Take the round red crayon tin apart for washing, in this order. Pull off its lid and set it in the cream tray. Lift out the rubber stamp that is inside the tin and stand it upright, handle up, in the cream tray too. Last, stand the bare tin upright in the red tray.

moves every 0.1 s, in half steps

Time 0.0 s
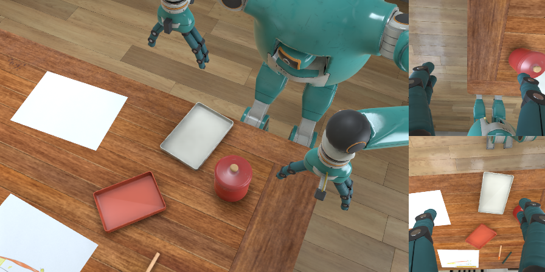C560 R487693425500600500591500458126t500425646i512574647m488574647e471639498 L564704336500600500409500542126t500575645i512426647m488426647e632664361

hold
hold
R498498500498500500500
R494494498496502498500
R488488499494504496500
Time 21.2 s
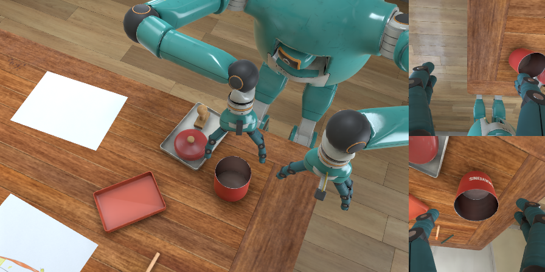C560 R524730370499594467600500497122t500430645i512569647m488569646e465680435 L564704336500600500409500542126t500575645i512426647m488426647e632664361

hold
hold
R500514496
R499528488
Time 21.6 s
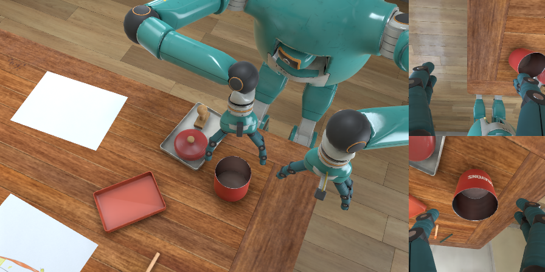C560 R524731369500594466600500498122t500430645i512569647m488569646e465681434 L564704336500600500409500542126t500575645i512426647m488426647e632664361

R499542484
R499550482
R501550484e507518490
R501544488e504516494
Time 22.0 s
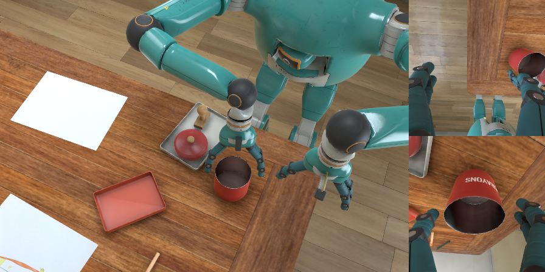C560 R524741366500594466600500498122t500430645i512569647m488569646e466686432 L563704336500600500409500542126t500575645i512426647m488426647e632664361

R499530490
R500522494
R500512496
hold
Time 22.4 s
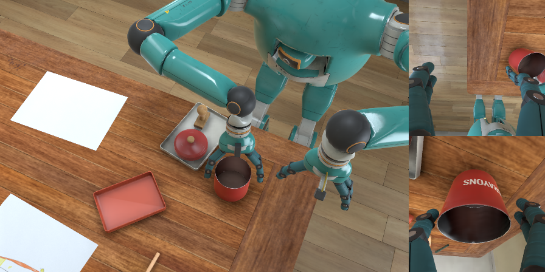C560 R524746364500594466600500498122t500430645i512569647m488569646e467688431 L563704336500600500409500542126t500575645i512426647m488426647e632664361

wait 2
Rt500509500i500491500m500491500
Rt500513500i500488500m500488500
Ri500488500m500488500
Rt500508500i500489500m500488500
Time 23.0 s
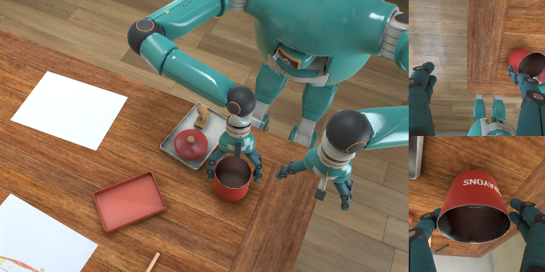C560 R524746364500594466600500498101t500441646i512558647m488558647e467688432 L563704336500600500409500542126t500575645i512426647m488426647e632664361

Rt500501500i500488500m500488500
Rt500494500i500500501m500500501
Rt500499501i500500501m500500501
Rt500508502i500492500m500491500
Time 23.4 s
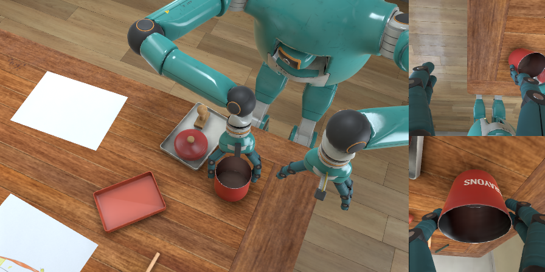C560 R524746364500594466600500498098t500438646i512553647m488553647e467688432 L564704336500600500409500542126t500575645i512426647m488426647e632664361

Rt500519501i500486499m500485499
Rt500505499i500501499m500501499
Rt500505499i500501500m500499500
Rt500510500i500495500m500494500
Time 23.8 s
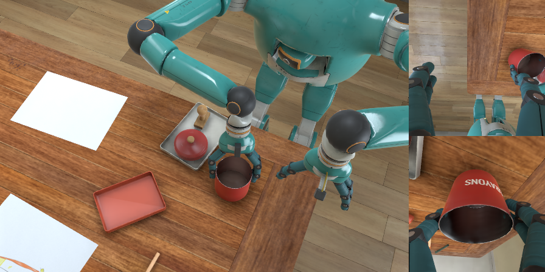C560 R524746364500594466600500498090t500444646i512551647m488551647e467688432 L563704336500600500409500542126t500575645i512426647m488426647e632664361

Rt500516500i500488500m500487500
Ri500487500m500486500
R500498500t500517500i500486500m500485500
hold
R500496498
R500490498
R500480498
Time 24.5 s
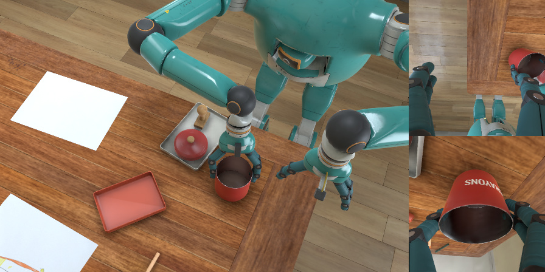C560 R524744364500594466600500498088t500445646i512549647m488550647e467688431 L563704336500600500409500542126t500575645i512426647m488426647e632664361

R500468500
R500462502
R500464502
R500474500
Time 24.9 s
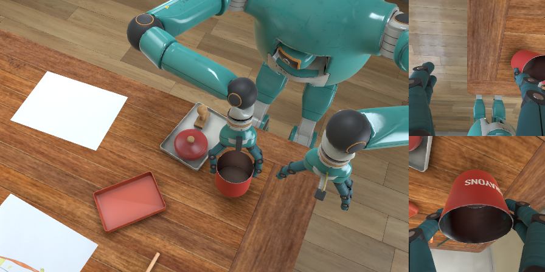C560 R524737364500594466600500498088t500445646i512549647m488550647e467685432 L563704336500600500409500542126t500575645i512426647m488426647e632664361

R500488500
hold
hold
R482498497500504500500
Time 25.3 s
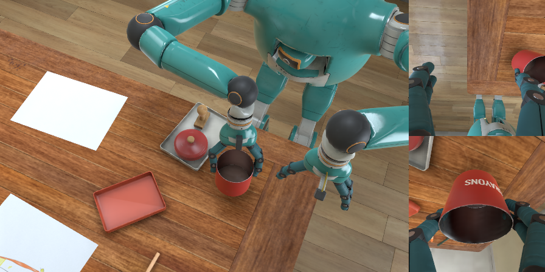C560 R524736364500594466600500498088t500445646i512549647m488550647e467684432 L563704336500600500409500542126t500575645i512426647m488426647e632664361

R462498492500508500500
R439498487500512500500
R423498484500514500500
R407496479500518500500e478496529
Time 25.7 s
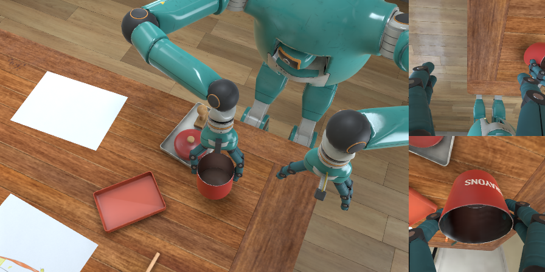C560 R509736361496594466599499488088t500445646i512549647m488550647e463684436 L563704336500600500409500542126t500575645i512426647m488426647e632664361

R397496476500520502500e480490529
R393496478500520502500
R391498480500520500500
R393498480498520500500
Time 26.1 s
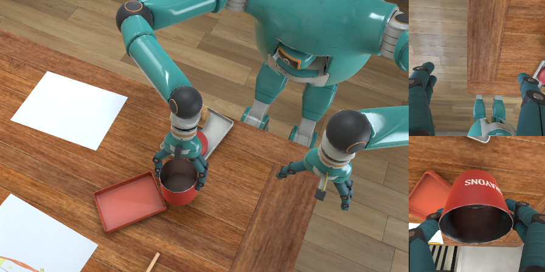C560 R489736357492594467597500475088t500445646i512549647m488550647e459684442 L563704336500600500409500542126t500575645i512426647m488426647e632664361

R395498480498520500500
R395496476500520502500
R394498474500520502500
R407508477500518500500
